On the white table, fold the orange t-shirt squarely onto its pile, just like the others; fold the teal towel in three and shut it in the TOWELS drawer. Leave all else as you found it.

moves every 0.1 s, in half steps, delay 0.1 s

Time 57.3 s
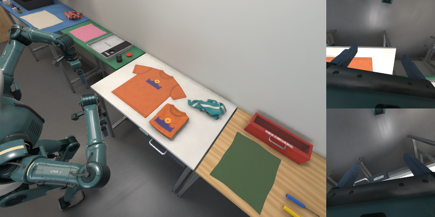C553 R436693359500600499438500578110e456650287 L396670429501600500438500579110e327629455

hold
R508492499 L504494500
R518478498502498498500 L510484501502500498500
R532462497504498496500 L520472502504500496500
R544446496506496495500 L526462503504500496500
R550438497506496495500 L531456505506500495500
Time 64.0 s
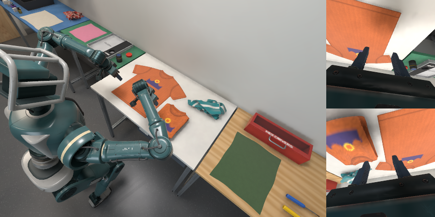C553 R501688402528589535421501561052e513648312 L445686449529589535423500564053e360630457

R463570510506504497494 L481576490504500498494e499522510
R465568509506504497500 L483576488502500498500e503522510
R467566507504504498497 L483572488502500498497
R473552507502502498500 L487556491504500498500
R482534504502502498500 L491538495
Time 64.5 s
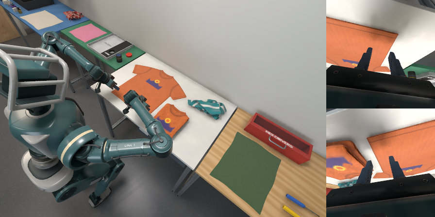C553 R492707404531587538423500564042e514654318 L440706446531587538423500564042e360637461

R490516501 L496518496
hold
hold
hold
R500508500e502496496 L500506500
R500518500 L500512500500502498500
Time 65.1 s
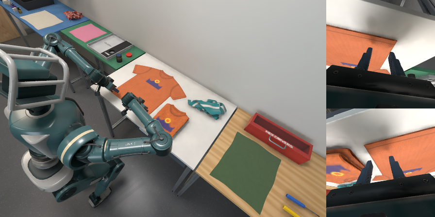C553 R490710404532587538423500564042e514656321 L439710445532587539423500564042e361640461

R500522500 L500514498
R500522498 L498514498
R500522498 L498514498
R498520498502500500500 L500512498
R498512498 L500508498
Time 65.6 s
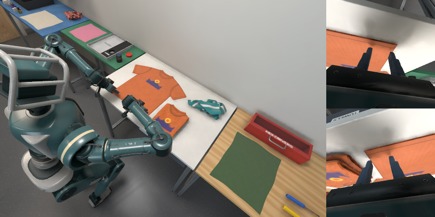C553 R490715404532587538423500564042e514657321 L439713445533586538424500564042e361642462

hold
R500500500
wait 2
R500502500 L500502500
R500506500 L500506500
R500508500 L500508500
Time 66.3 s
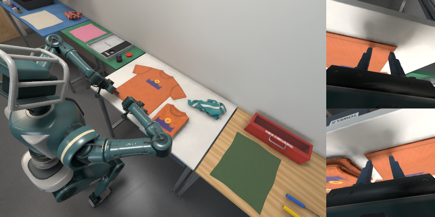C553 R490717404532586539423500564042e515658321 L439714445533586538423500564042e362643462

R500508500 L500506500
R500508500 L500506500
R500506500 L500506500
R500506500 L500506500
R500508500 L500506500
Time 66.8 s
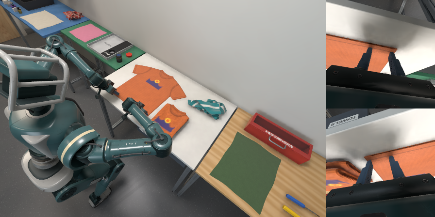C553 R490719404532586539423500564042e515659321 L439716445533586538424500564042e362644462

R500508500 L500508500
R500508500 L500508500
R500510500 L500506500
L500506500
hold
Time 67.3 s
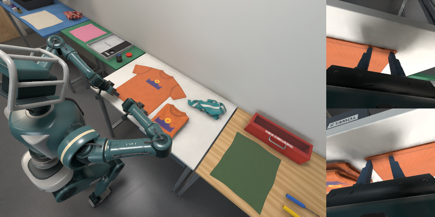C553 R490719404533586539423500564042e515660322 L439718445533586538423500564042e363645462

hold
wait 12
R500508500498500502493 L500506500498500500493
hold
hold
L500508500500500502500
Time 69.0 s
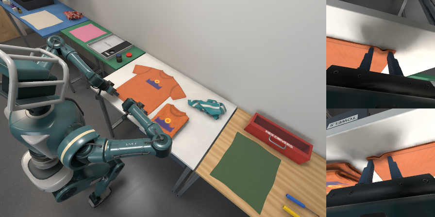C553 R489719404532586539423499564035e515660321 L439718445533586538423501564035e362645463

R502508500498500500495 L500508502500500502495
hold
hold
hold
R500508498498500500494 L498506502498500502494
hold
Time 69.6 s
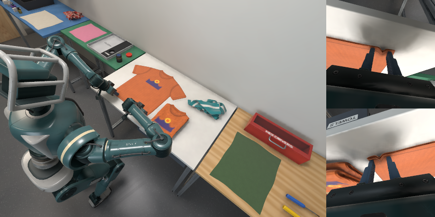C553 R489719404532586539423500564030e515660322 L439718445533586539424500565030e363645462

L498508500
hold
R502508498498500502495 L498508502500500500495
hold
hold
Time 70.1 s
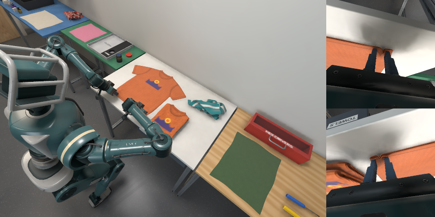C553 R489719404532586539423499564020e515660322 L439718445534586538424501565020e362645463

R502510500
R502510500498500500494 L498508500500500502494
R502508498
hold
hold
R502508498498500500495 L498508502498498502495
